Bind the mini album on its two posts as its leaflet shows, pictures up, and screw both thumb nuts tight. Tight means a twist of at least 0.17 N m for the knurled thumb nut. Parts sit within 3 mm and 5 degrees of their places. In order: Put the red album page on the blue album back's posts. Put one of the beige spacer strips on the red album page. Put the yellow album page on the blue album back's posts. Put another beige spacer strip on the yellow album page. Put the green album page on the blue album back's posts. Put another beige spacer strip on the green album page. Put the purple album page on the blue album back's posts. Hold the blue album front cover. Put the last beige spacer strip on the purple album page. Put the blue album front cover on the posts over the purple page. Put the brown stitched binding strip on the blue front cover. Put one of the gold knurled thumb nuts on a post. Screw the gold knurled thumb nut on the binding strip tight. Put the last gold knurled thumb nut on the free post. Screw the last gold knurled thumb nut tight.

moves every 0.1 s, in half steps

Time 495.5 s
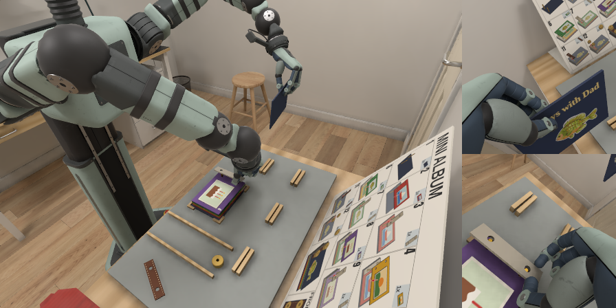C539 R496623373469595500552517583008t514524590i515552593m505538554r492536548e443530342 L530588422476591465417500556000t514466604i518455606m504455604r490457601e482526509

R496484500
R497488499
hold
R496498497
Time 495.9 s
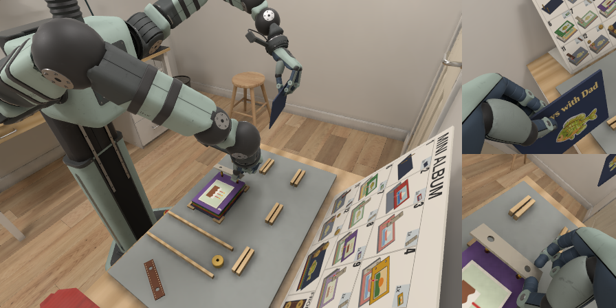C539 R496621373469595500552517583008t514524590i515552593m505538554r492536548e442529342 L530588422476591465417500556000t514465604i517455606m504455604r490457602e482526509

hold
Rt500503499i501494497
hold
R497500499503502492500
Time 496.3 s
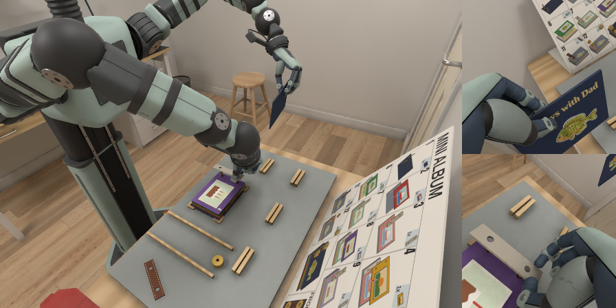C539 R496621373469595500552517583008t514524591i516552592m505538554r492536548e442529342 L530588422476591465417500556000t514465604i517455606m504455604r490457602e482526509

R497502499505502484500
R496502497508504480500 Lt501483493m500503499
R494502496508504480500
R495506498505502487500
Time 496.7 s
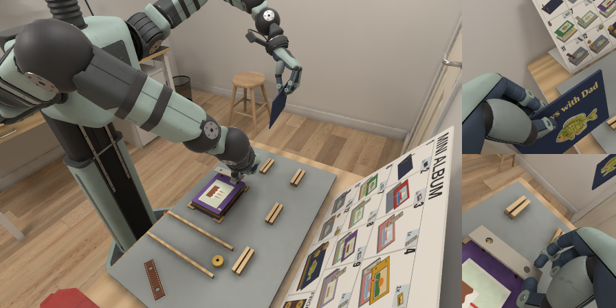C539 R496622373482598505556506583008t514524591i516552592m505538554r492536548e439528338 L530588422476591465417500556000t513465604i517454606m504455605r490457602e482526509

R495508498501502493500
R497508499501500497500
R497504499
R497502499
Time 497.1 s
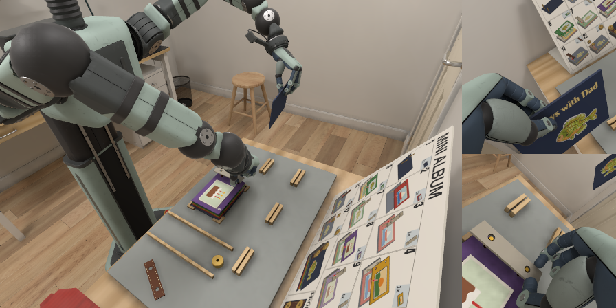C539 R496624373485599506556504583008t514524591i516552592m505538554r492536548e439529337 L530588422476591465417500556000t513465604i517454606m504455605r490457602e482526509

R497502499501500502500
hold
R498500501502500504500
R499502503
